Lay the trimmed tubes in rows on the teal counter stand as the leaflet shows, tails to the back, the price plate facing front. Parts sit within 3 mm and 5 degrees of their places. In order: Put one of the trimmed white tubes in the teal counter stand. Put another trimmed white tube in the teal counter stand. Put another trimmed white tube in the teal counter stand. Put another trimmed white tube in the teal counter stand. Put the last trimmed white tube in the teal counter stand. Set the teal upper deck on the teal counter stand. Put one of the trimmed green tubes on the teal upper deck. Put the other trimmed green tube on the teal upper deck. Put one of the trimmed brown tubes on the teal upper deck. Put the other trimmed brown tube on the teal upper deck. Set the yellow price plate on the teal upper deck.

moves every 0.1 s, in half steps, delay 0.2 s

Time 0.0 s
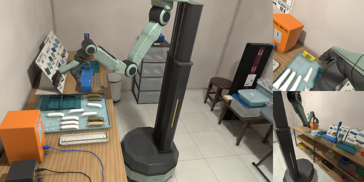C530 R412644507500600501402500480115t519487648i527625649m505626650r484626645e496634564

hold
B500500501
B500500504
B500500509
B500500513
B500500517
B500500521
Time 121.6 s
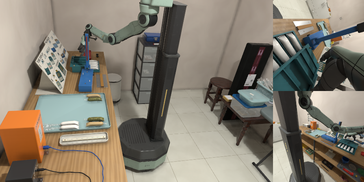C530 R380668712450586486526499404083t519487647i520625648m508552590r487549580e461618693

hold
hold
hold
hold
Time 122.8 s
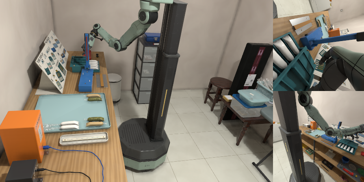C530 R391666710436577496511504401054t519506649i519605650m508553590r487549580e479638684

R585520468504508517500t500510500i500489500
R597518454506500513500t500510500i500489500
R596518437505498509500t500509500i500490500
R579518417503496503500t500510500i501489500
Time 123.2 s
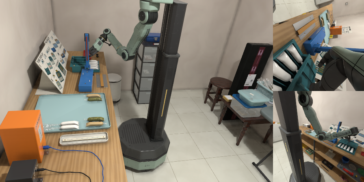C530 R409669703426568503504509400034t519519649i519591650m508552590r487549580e498652670

R561518401503496497500t500510500i500496500
R546516392502500496500t500508500i500496500
R535512385501500494500t500503500i500497500
R527508382499500493500i500499500
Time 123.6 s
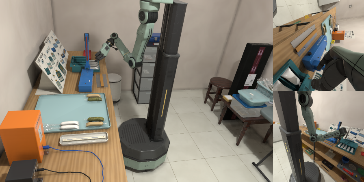C530 R424673683426567505504511401018t519530649i520583650m508552590r487549580e514659651

R520506380498500491500t501505499i501495499m500500498r500500499
R516504378497498490500t500501500i500501500m500501500r500499500
R516504381497496490500t500504499i500496499m500500499r500500499
R518506384497494490500t499499500i499501500m500500501r500500501
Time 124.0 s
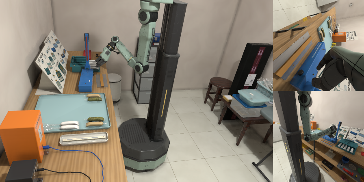C530 R429674656431572505505511401013t520534648i521579649m508553589r487548579e526661637

R516506388497494490500t500502500i500499500
R511504395497496490500t501506499i501496499m500500498r500500498
R508502400496496493500t501511498i501490498m500500496r500500496
R509502404496496493500t500497501i500501501m500500501r500500501
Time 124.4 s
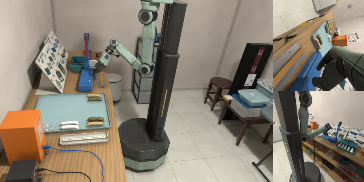C530 R433676628438578503508510401008t520538648i521576649m508553588r487548578e536660635

R514504408496496493500i499505502r500500502
R516506409498496494500t499492501
R516506409498496494500
R514506408496498493500
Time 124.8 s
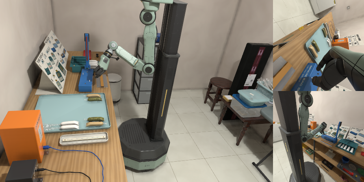C530 R436677610442581502510510401013t520534649i521579650m508552589r487548579e539660638

R512506407498498494500
R509506407498498494500
R506504404498498494500
R508504400499498496500
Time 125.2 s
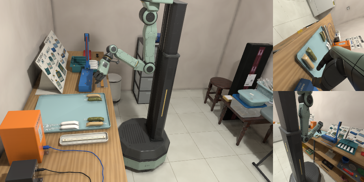C530 R439678590446584502511509401014t519533648i521579650m508552589r487548579e536660642

R511506395499498496500
R509508386499498496500
R510512377499498493500
R513514375
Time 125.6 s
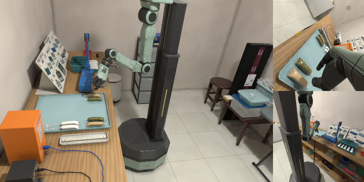C530 R441679567448586502512510401014t519533648i521579650m508552589r487548579e526661639

R515512374499498496500
R515512374499498496500
R512514373499498496500
R513518378
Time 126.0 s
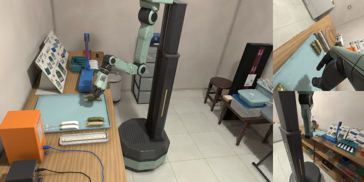C530 R445682539452588503512510401014t519533648i521579650m508552589r487548579e515660627

R514518382499498498500
R512522399499500498500
R509524417499500498500
R505528449
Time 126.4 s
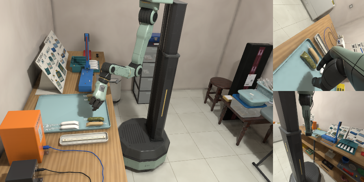C530 R448687514453588504512511401014t519533648i521579650m508552589r487548579e508656611

R502530480
R499520496
hold
R500500500
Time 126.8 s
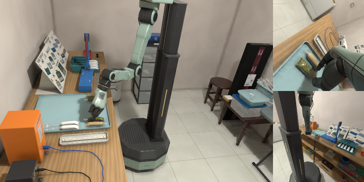C530 R448692507454588504513511401014t519533648i521579650m508552589r487548579e507654607

hold
R500502500
R499512498
R499522498
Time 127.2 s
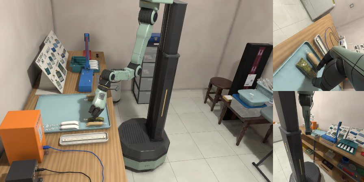C530 R448693507453588503513510401014t519533648i521579650m508552589r487548579e507655608

R499524498
R502524499
R503522500
R501518502
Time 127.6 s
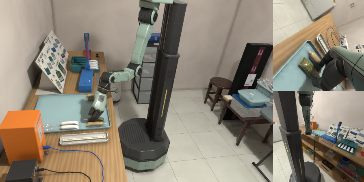C530 R448698507454589503513511401014t519533648i521579650m508552589r487548579e508655608

R500516503
hold
hold
hold
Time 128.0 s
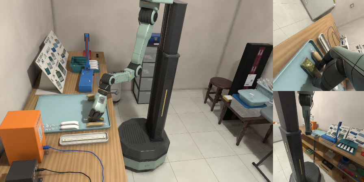C530 R449699507454588502513510401013t519533648i521577650m508552589r487548579e508655609

Rt500502500i500501500
R500506503t500505500i500497500
R500504503
Rt500502500i500499500
Rt501509497i501491497m500500498r500500498
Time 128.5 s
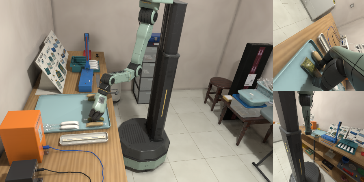C530 R449699507453588503513510401011t519535649i521577650m508552589r487548579e508655609

Rt502517495i503484495m500500496r500500496
R498502501t502519494i503481494
R500502503i503481494m500500496r500500496
R500500503t502519495m500500496r500500497
R500496503m500500496r500500497
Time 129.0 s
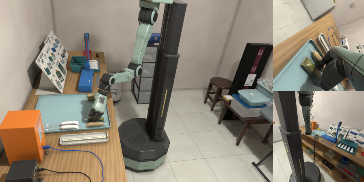C530 R448699507454588503513510401009t519536648i521576650m508553586r487548576e508655609

R500488500t502517495i503484495m500500496r500501497
R499476498t501510497i502490497m500500496r500501497
R500468500t501507498i501492498m500500496r500501497
R500468500m500500497r500501497
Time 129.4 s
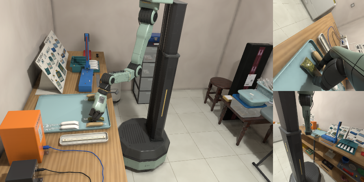C530 R448698507453588503513510401009t519536648i521576650m508553580r487549571e508655608

R500474500m500501497
R499484498i501492498r500502498
hold
hold
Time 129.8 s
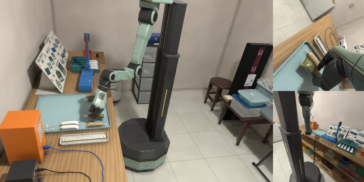C530 R448692507453588503513510401010t520536648i521576650m508554576r487550568e507654607

hold
R500482516500502500500
R499468537
R496466571502504499500t501509498i501491498
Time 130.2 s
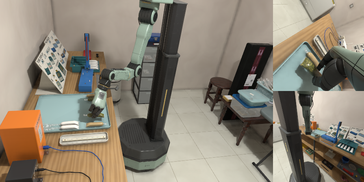C530 R448690508453588503512510401010t520536648i521576650m508554576r487552567e507655608

R492472600503504500500t501511497i502489497
R492478619503504500500t501513496i502487496
R494484624503506500500t501515496i502485495
R493488623503506500500t502517495i503483494
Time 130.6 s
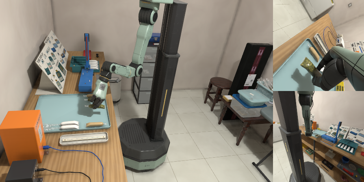C530 R447683529454588505510511401010t520536648i521576650m508554576r487552567e512658620

R492490619504506499500t502519495i503482494
R490490617506506501500
R489488618504508502500
R489490618504508502500t502519494
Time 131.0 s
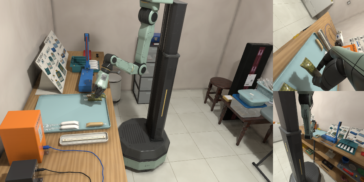C530 R445680559454588508505512401009t519536648i521575649m508554576r487552567e521661634

R487492617506506501500
R486494612506506501500
R487494610506508501500
R490492607506508501500
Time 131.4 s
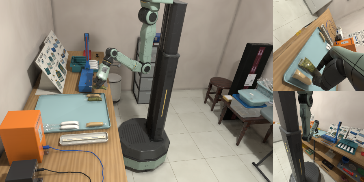C530 R443678581453588511501513401009t519536648i521575649m508554576r487552567e531661642

R493490604504508502500
R496492602503508500500
R495496600504508499500
R495500598506508501500
